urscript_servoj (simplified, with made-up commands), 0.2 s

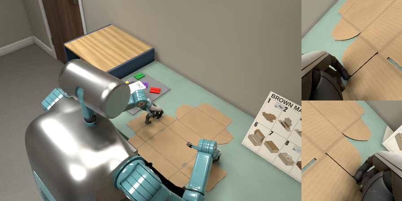R joints 28 17 -24 97 13 -83 26, 517 -193 0, -13 0 -99, 99 -1 -13, 28, tips 16 17 106, 16 78 108, 6 44 74. L joints 31 23 -31 96 18 -81 31, 517 194 0, -14 0 -99, -99 0 14, 28, tips 16 -18 107, 16 -77 108, 6 -44 75. Torso joints 346. Base. Camera -238 -596 1146, 50 54 -67, 73 -68 0
right: servoj([0.4947, 0.3030, -0.4259, 1.6869, 0.2237, -1.4528, 0.4497])
right: rq_move(180)
right: set_thumb([0.016, 0.017, 0.106])
right: set_index([0.016, 0.078, 0.108])
right: set_middle([0.006, 0.044, 0.074])
left: servoj([0.5486, 0.4000, -0.5422, 1.6833, 0.3156, -1.4218, 0.5482])
left: rq_move(181)
left: set_thumb([0.016, -0.018, 0.107])
left: set_index([0.016, -0.077, 0.108])
left: set_middle([0.006, -0.044, 0.075])
set_torso([0.346])
set_base([0.000, 0.000, 0.0000])

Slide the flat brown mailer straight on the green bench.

right: servoj([0.4775, 0.3084, -0.4260, 1.7061, 0.2244, -1.4626, 0.4530])
right: rq_move(181)
right: set_thumb([0.016, 0.017, 0.107])
right: set_index([0.015, 0.078, 0.108])
right: set_middle([0.006, 0.043, 0.073])
left: servoj([0.5346, 0.4058, -0.5418, 1.7047, 0.3147, -1.4312, 0.5541])
left: rq_move(182)
left: set_thumb([0.017, -0.017, 0.106])
left: set_index([0.015, -0.077, 0.108])
set_base([0.000, 0.000, -0.0001])
